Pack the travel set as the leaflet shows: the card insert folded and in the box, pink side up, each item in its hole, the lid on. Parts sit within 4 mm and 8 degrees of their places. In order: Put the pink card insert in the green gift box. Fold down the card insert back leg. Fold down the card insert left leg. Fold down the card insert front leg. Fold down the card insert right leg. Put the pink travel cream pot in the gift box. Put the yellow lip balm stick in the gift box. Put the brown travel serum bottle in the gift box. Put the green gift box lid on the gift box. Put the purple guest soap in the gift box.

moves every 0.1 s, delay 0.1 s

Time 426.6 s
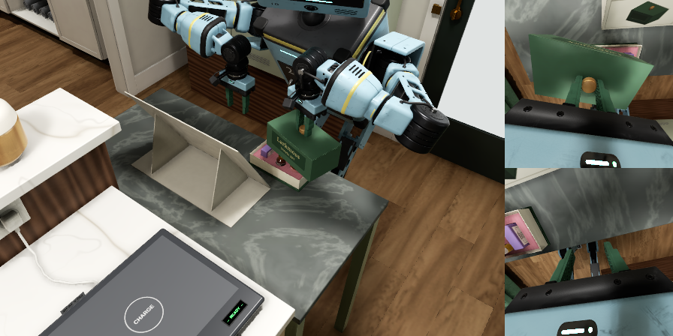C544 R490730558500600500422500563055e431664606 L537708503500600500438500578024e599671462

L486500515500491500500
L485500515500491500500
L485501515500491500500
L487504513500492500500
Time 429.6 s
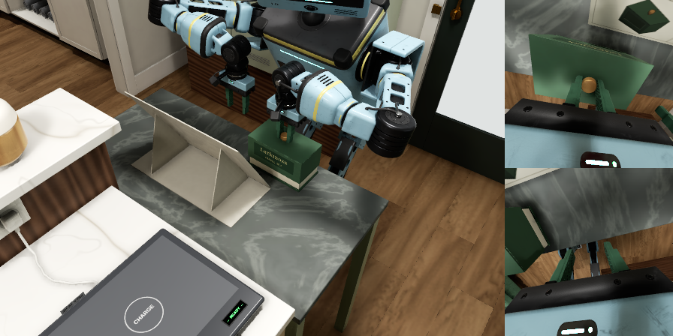C544 R490730558500600500422500563055e431664606 L527725513500600500422500563024e586677464

L500509500
L500509500
L500507500
L500506500
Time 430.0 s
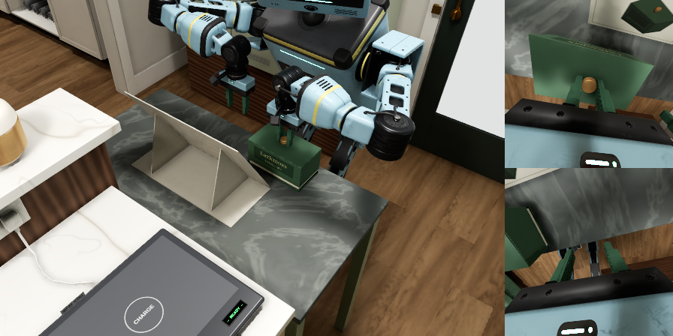C544 R490730558500600500422500563055e431664606 L527729513500600500422500563024e586679463

L500505500
L500504500
L500503500
hold
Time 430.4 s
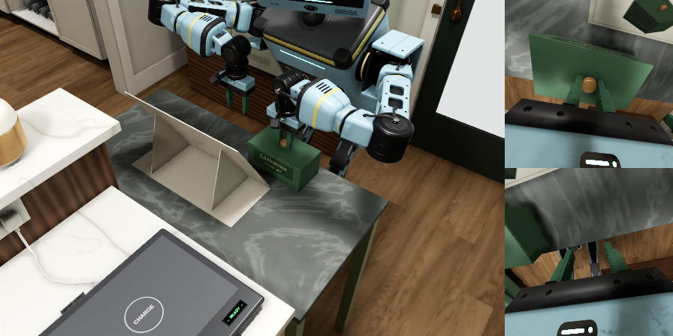C544 R490730558500600500422500563055e431664606 L527731513500600500422500563024e586681463

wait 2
L500501500
L500502500
L500503500
L500504500
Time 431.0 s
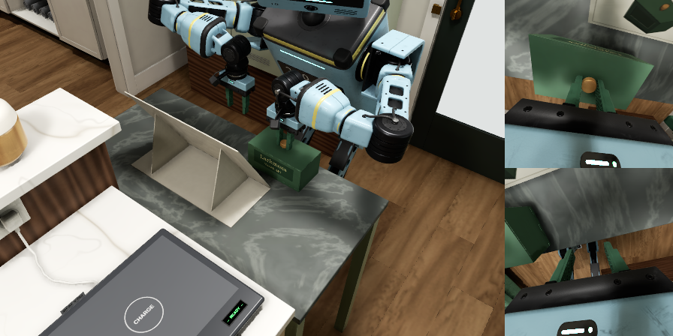C544 R490730558500600500422500563055e431664606 L527732513500600500422500563024e586681463

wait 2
L500502500
L500501500500500500527
L500500500
hold
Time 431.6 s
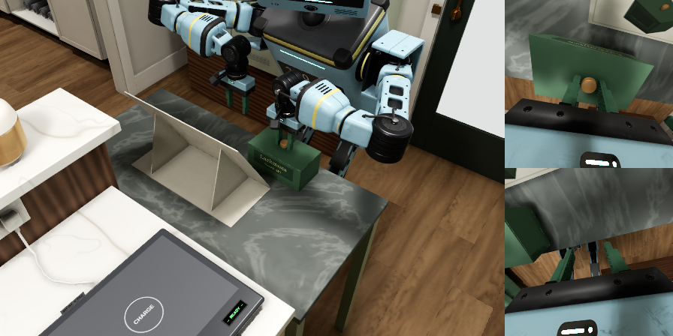C544 R490730558500600500422500563055e431664606 L527732513500600500422500563038e585681463

hold
L500499500
L500495500
L500489499500500500503
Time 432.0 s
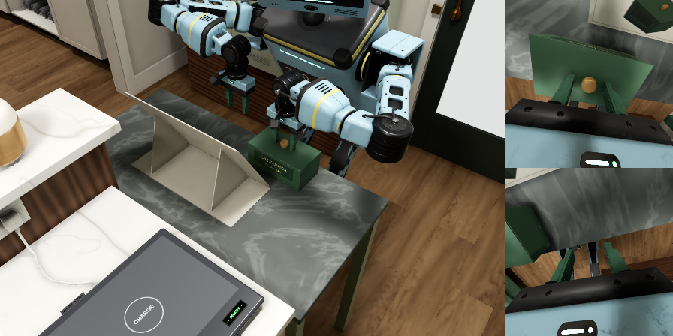C544 R490730558500600500422500563055e431664606 L527731513500600500422500563051e585680463

L500483499
L502479499
L508479494500502500500
L516480488500503500500e521488497
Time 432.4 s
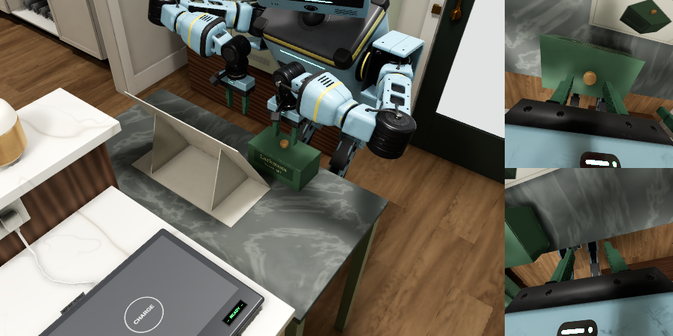C544 R490730558500600500422500563055e431664606 L527724513500600500422500563054e586677464

L523485483500504499500
L526488480500505500500
L528490479500506500500
L528490479500506500500
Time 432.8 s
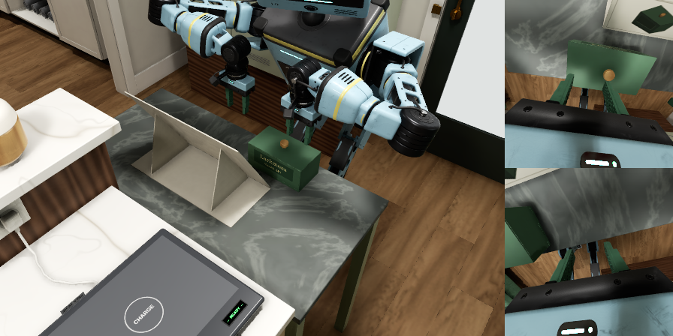C544 R490730558500600500422500563055e431664606 L539717504499600500428500569054e603674462

L528492479500506499500
L528495478500506499500
L529498478500507499500e541502505
L529499479500507500500
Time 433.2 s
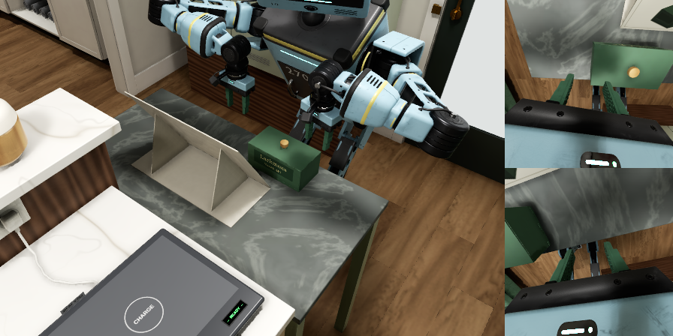C544 R490730558500600500422500563055e431664606 L550714496500600500434500575054e616676462

L525498481500506500500
L520498484500505500500
L514499488500503499500
L511499492499502499500
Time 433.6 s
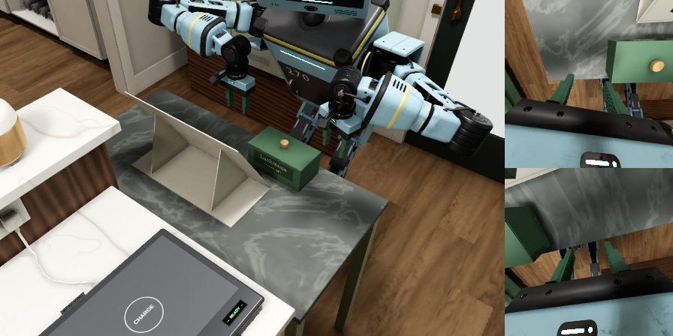C544 R490730558500600500422500563055e431664606 L561714488500600501441499581054e633677466

L506499496
hold
hold
hold
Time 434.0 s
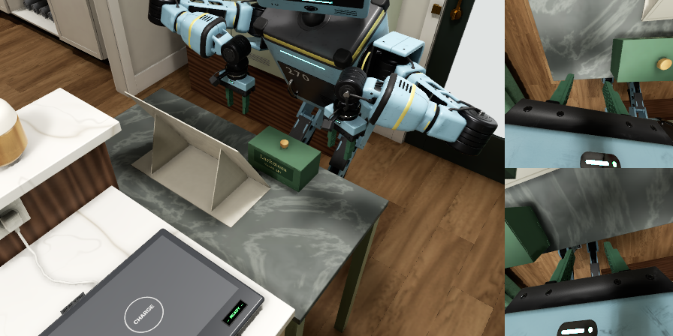C544 R490730558500600500422500563055e431664606 L563713487500600500442500581054e635678467

hold
hold
hold
hold
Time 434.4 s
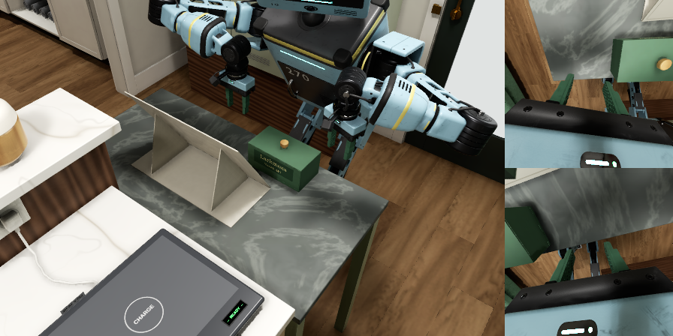C544 R490730558500600500422500563055e431664606 L563713487500600500442500581054e634678466

hold
hold
hold
hold
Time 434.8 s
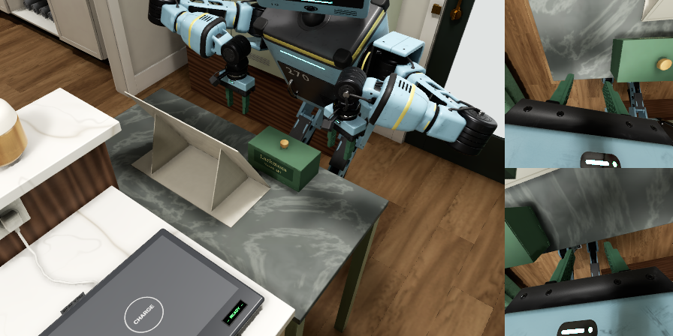C544 R490730558500600500422500563055e431664606 L563713487500600500442500581054e634678466

done
